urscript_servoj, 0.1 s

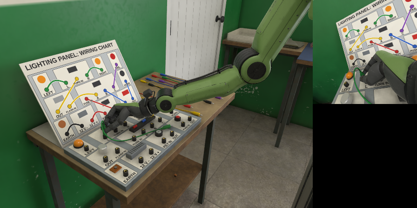R joints 16 -1 54 -5 66, 644 -123 877, 62 56 -55, 68 -73 2, 0, tips 17 37 124, 16 57 126, 7 45 63, -10 43 56. Torso joints 869. Camera 446 550 1332, 4 -88 -47, -100 -5 1
servoj([0.2758, -0.0143, 0.9487, -0.0956, 1.1582])
rq_move(255)
set_thumb([0.017, 0.037, 0.124])
set_index([0.016, 0.057, 0.126])
set_middle([0.007, 0.045, 0.063])
set_ring([-0.010, 0.043, 0.056])
set_torso([0.869])

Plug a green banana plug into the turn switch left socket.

servoj([0.2816, -0.0147, 0.9292, -0.0924, 1.1572])
set_thumb([0.019, 0.066, 0.111])
set_index([0.022, 0.028, 0.111])
